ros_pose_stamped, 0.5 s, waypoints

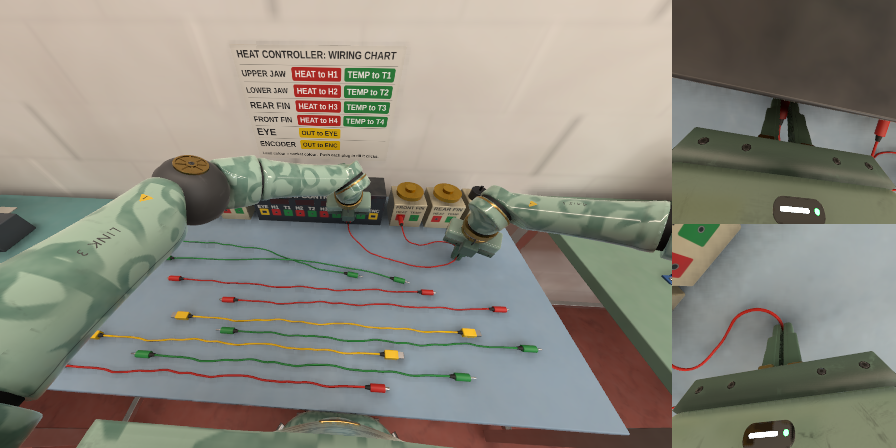R 519 -309 25, 16 -8 -98, -43 -90 0, 2. L 623 -6 53, 40 -3 -92, -1 -100 3, 12. Base. Camera 142 4 536, 68 4 -73, 6 -100 0
right_pose: {position: {x: 0.5188, y: -0.3088, z: 0.0246}, orientation: {x: 0.971, y: -0.221, z: 0.086, w: 0.019}}
right_gripper: {position: 0.0023}
left_pose: {position: {x: 0.6227, y: -0.0061, z: 0.0529}, orientation: {x: 0.979, y: -0.002, z: 0.203, w: 0.013}}
left_gripper: {position: 0.0120}
base: {forward: 0.0000, left: 0.0000, turn_left: 0.000}

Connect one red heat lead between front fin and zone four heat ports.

right_pose: {position: {x: 0.5161, y: -0.3087, z: 0.0168}, orientation: {x: 0.972, y: -0.214, z: 0.090, w: 0.017}}
right_gripper: {position: 0.0000}
left_pose: {position: {x: 0.6202, y: -0.0046, z: 0.0524}, orientation: {x: 0.980, y: -0.001, z: 0.199, w: 0.011}}
left_gripper: {position: 0.0000}
base: {forward: 0.0002, left: -0.0001, turn_left: 0.000}
